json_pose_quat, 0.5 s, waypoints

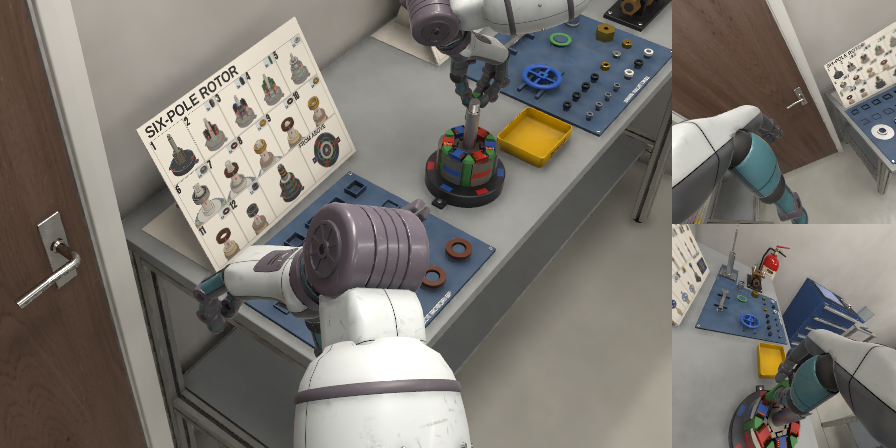R 702 -470 168, 0 0 -100, -61 -79 0, 5, tips 22 46 153, 34 73 154, 9 70 154. L 585 357 437, 0 0 -100, -100 0 0, 119, tips 21 14 152, 30 -130 154, 6 -130 154. Camera 219 852 1242, 36 -60 -72, -86 -51 0
{"right": {"position": [0.702, -0.470, 0.168], "rotation": [0.002, 0.947, -0.321, 0.001], "gripper": 0.005, "thumb": [0.022, 0.046, 0.153], "index": [0.034, 0.073, 0.154], "middle": [0.009, 0.070, 0.154]}, "left": {"position": [0.585, 0.357, 0.437], "rotation": [0.000, 0.707, -0.707, 0.000], "gripper": 0.119, "thumb": [0.021, 0.014, 0.152], "index": [0.030, -0.130, 0.154], "middle": [0.006, -0.130, 0.154]}}

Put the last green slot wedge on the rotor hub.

{"right": {"position": [0.704, -0.469, 0.161], "rotation": [0.020, 0.954, -0.300, -0.010], "gripper": 0.000, "thumb": [0.023, 0.057, 0.149], "index": [0.032, 0.066, 0.151], "middle": [0.008, 0.065, 0.152]}}
